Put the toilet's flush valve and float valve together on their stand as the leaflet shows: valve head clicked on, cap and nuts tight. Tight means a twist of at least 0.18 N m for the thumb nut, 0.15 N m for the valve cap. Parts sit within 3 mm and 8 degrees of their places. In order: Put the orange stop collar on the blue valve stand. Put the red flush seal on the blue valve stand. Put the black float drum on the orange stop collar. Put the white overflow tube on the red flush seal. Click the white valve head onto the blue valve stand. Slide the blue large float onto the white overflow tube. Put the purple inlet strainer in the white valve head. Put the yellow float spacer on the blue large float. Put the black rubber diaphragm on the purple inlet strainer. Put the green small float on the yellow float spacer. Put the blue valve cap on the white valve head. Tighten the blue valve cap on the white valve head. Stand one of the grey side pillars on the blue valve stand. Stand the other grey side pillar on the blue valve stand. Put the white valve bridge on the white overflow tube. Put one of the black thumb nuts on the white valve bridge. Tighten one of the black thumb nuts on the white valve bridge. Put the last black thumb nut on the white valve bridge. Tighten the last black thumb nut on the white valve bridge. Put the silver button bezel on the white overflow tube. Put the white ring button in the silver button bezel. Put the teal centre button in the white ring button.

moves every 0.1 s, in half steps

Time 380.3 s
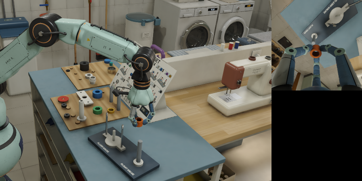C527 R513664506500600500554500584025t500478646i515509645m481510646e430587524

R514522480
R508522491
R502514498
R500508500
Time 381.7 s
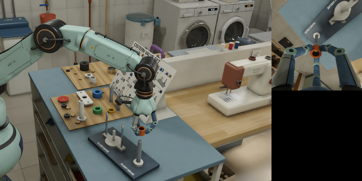C527 R515672504500600499555501583024t500478646i516509645m482510646e433591523

R500508502
R502510502
R502512502
R500512502
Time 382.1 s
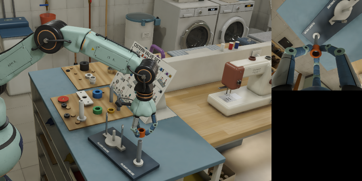C527 R516674505500600499555501583024t500478646i516509645m482510646e433591523

R500510500
R500510500
R500510498
R500512498
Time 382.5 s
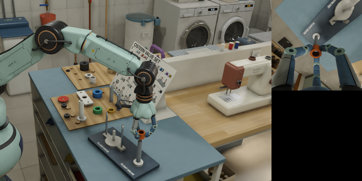C527 R516676505500600499555501583024t500478646i516509645m482510646e434592523

R500512500
R500510500
R500510500
R500510500
